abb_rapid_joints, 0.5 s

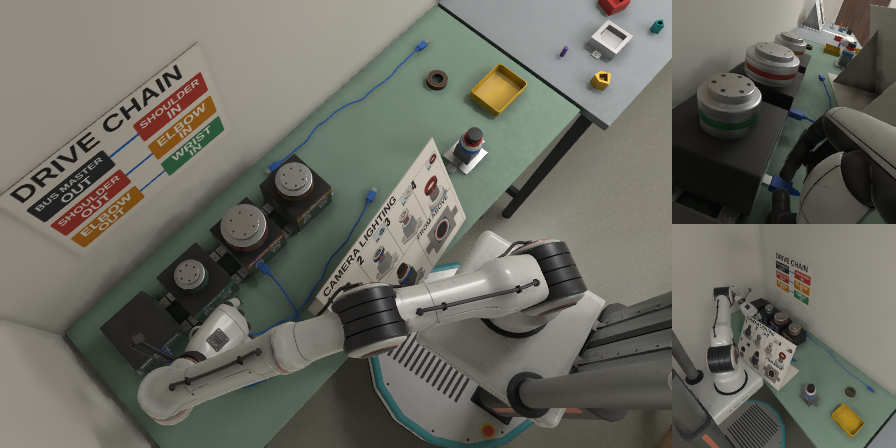R joints -51 65 56 -67 109 133, 581 395 31, 32 -10 -94, -20 -98 3, 3, tips 26 48 155, 26 81 157, 9 64 89, -14 61 79, -31 59 72. Torso joints 587. Base. Camera 233 398 1245, 20 -27 -94, -82 -57 -1
MoveAbsJ [-51.2,64.5,56.4,-66.6,108.9,133.2], vmax, fine, tool0;
g_MoveTo 2.6;
Set_thumb [25.5,48.3,154.7];
Set_index [26.4,80.6,156.8];
Set_middle [9.3,63.7,89.3];
Set_ring [-14.0,60.6,79.4];
Set_little [-31.1,59.4,72.2];
Set_torso [587.3];
Set_base [0.0,0.0,0.0];

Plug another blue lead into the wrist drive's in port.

MoveAbsJ [-50.7,65.1,55.1,-67.1,109.5,132.2], vmax, fine, tool0;
g_MoveTo 0.0;
Set_thumb [28.2,63.6,148.2];
Set_index [28.3,64.6,147.8];
Set_middle [9.4,63.8,89.3];
Set_ring [-14.1,60.4,79.5];
Set_little [-30.5,59.3,72.1];
Set_base [0.2,0.0,0.0];
